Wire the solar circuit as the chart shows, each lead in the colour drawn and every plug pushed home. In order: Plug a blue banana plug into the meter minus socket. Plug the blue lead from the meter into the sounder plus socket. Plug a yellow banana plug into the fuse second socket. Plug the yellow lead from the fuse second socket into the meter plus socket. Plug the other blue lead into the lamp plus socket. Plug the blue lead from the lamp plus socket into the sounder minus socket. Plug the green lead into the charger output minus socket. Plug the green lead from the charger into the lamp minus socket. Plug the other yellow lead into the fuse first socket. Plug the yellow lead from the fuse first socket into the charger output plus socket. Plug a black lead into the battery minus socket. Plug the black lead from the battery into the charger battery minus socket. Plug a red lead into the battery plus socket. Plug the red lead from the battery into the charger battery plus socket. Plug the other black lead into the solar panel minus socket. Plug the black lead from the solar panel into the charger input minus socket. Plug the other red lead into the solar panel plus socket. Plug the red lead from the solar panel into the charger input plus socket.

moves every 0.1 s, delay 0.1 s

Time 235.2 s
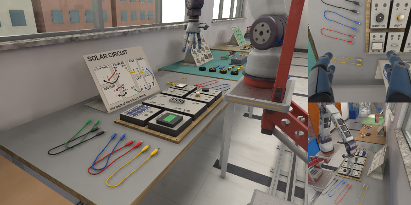C522 R558551590500600500446500416126t518426647i518574647m482574647r482426647e590429524

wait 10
R501501500499502500500t500504500i500496500m500496500r500504500
R503503500498505500500t500507500i500493500m500493500r500507500
R505506500496507500500t500510500i500490500m500490500r500510500
R506507500495509500500t500510500i500490500m500490500r500510500
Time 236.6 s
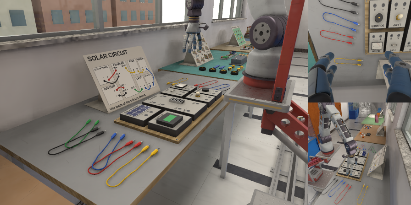C522 R559552590500600497441498419117t518433647i518566647m482566647r482434647e590430525

R507509500494513500500t500509500i500490500m500490500r500510500
R508510500493515500500t500507500i500489500m500489500r500511500
R509512500492516500500t500505500i500489500m500489500r500511500
R509512500491516500500t500505500i500489500m500489500r500511500
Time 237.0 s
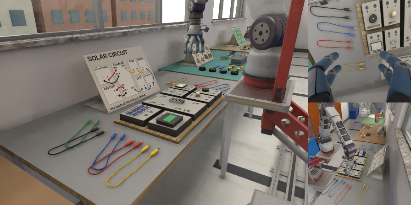C522 R562556589499599488426491433094t518444647i518554647m482554647r482447647e591433530

R509512500491516499500t500506500i500489500m500489500r500511500
R509512500492516499500t500507500i500489500m500489500r500511500
R509512499492516500500t500508500i500489500m500489500r500511500
R508512499492516500500t500509500i500489500m500489500r500511500
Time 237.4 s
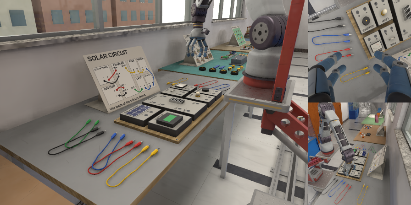C522 R565561589495597477413485453073t518451647i518541647m482541647r482459647e592437537

R509511500492516500500t500509500i500488500m500488500r500512500
R509511500492515500500t500509500i500488500m500488500r500512500
R509511500492516500500t500509500i500488500m500488500r500512500
R509512499492516500500t500510500i500494500m500494500r500506500
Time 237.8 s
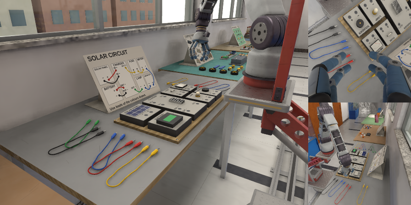C522 R569565589489594467405481475049t518463647i518527647m482527647r482473647e594442543

R510512499492516500500t500510500i500494500m500494500r500506500
R510512499492516500500t500511500
R510512499492516500500t500506500
R509512499492516500500t500506500
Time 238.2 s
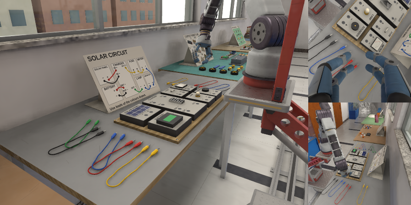C522 R572570588481590460402480500031t518475647i518522647m482522647r482478647e598446548

R509512500492516500500t500503498i500495498m500495498r500505498
R509512500492516500500t500503500i500500499m500500499r500500499
R509512500492516500500
R509513500492516500500i500502501m500502501r500498501
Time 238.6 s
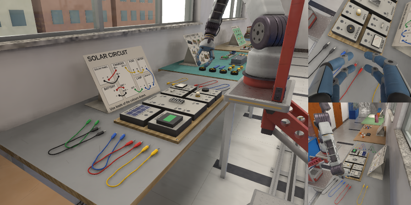C522 R576575588472585456405481524026t518478647i518520646m482520646r482480646e603451553

R510513499492516500500
R510512499492516500500
R510512498492516500500
R510512499492515499500
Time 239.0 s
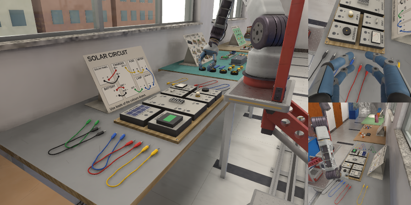C522 R579580588462580454413485547027t518479647i518521647m482521647r482479647e608456558

R510512498492516500500
R509512499492516500500
R510512498492516500500
R509513499492515500500
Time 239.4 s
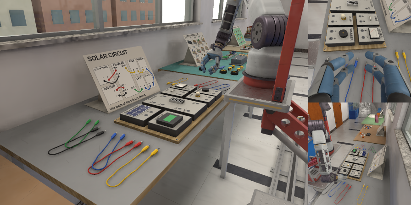C522 R583585587452575454425493566026t518479647i518521647m482521647r482479647e614460561

R509511499493514500500
R507509499494512500500
R505506499496509500500
R504504499497506500500
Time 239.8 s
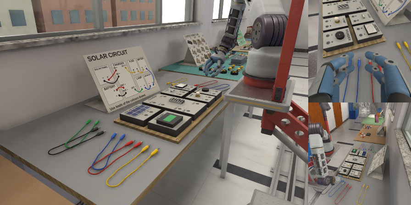C522 R586588587444571457438499578026t518479647i518521647m482521647r482479647e618464563

hold
R501501500
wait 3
Rt500498501i500503501m500503501r500497501
Rt500485504i500515504m500515504r500485504
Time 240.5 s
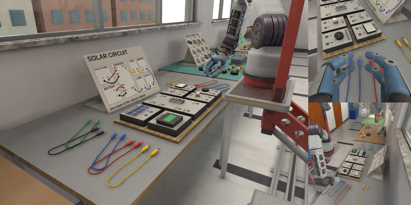C522 R586589587444571457440500580027t518478647i518521647m482521647r482479647e619464564

Rt500467504i500534504m500534504r500466504
Rt500458500i500543500m500543500r500457500
Rt500464497i500539496m500539496r500461496
Rt500479496
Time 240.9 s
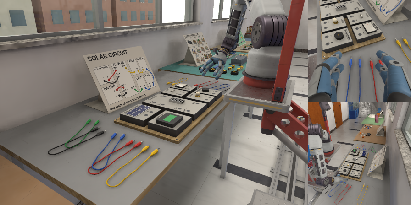C522 R586589587444571457439500580111t518436650i518563650m482563650r482437650e619464564

Rt500488497
hold
hold
Rt500509500i500497500m500497500r500503500
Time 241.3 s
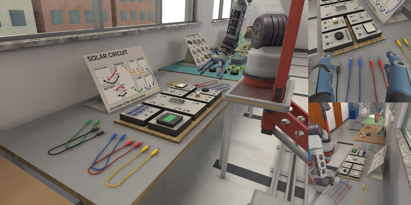C522 R586589587444571457439500580126t518424647i518574647m482574647r482426647e619464564

R500501500499501500500t500514500i500493500m500493500r500507500
R500501500499501501500i500490499m500490499r500510499
R500501500499500502500t500508499i500490499m500490499r500510499
R501501500499500502500t500506499i500490499m500490499r500510499
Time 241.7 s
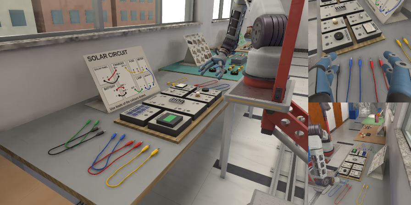C522 R586589587442569457440500580108t518439647i518563647m482563647r482437647e620465564

R501502500498500502500t500505500i500490500m500490500r500510500
R501502500498500503500t500505500i500490500m500490500r500510500
R500502501498500503500t500505500i500489500m500489500r500511500
R500502500498500503500t500507500i500488498m500488498r500512498
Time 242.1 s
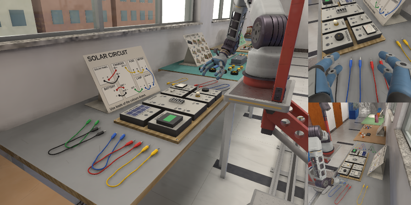C522 R587590587440566455440500580090t518446647i518551647m482551647r482449647e621468566

R500502500498500502500t500507500i500488494m500488494r500512494
R501502501498500502500t500508500i500488489m500488489r500512489
R501502501498500503500t500508497i500489486m500489486r500511486
R501503501498500503500t500508494i500490490m500490490r500510490
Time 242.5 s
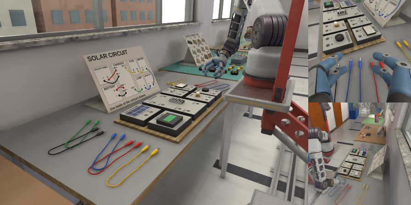C522 R587590587438563453440500580064t518455646i518535636m482535636r482465636e622470567

R500502500498500503500t500508491i500490495m500490495r500510495
R500502500498500502500t500509488i500490498m500490498r500510498
R501502500498500502500t500510489i500494499m500494499r500506499
R501502500498500503500t500509493i500494499m500494499r500506499
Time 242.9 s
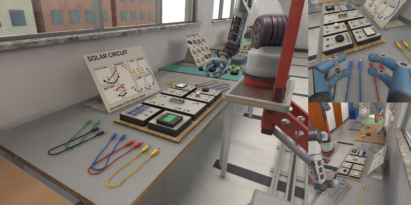C522 R587591587436559451440501580041t518467633i518524631m482524631r482476631e623473568

R500502501498500503500t500508498i500496500m500496500r500504500
R500503501498500503500t500506500
R501502501498500503500t500505500
R502502500
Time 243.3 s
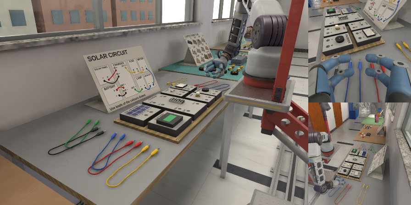C522 R587592587433555450440500580029t518476631i518520631m482520631r482480631e624477570

R501501500499500502500t500504499i500495498m500495498r500505498
R500501500t500501500i500500499m500500499r500500499
R500501501499500501500t500501500i500499500m500499500r500501500
Rt500501500i500502501m500502501r500498501
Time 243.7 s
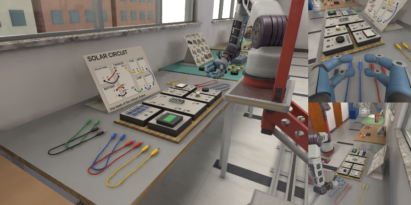C522 R587592587432553449440500580024t518478631i518518630m482518630r482482630e625478570

Rt500502500
hold
hold
Rm500494502r500506502
hold
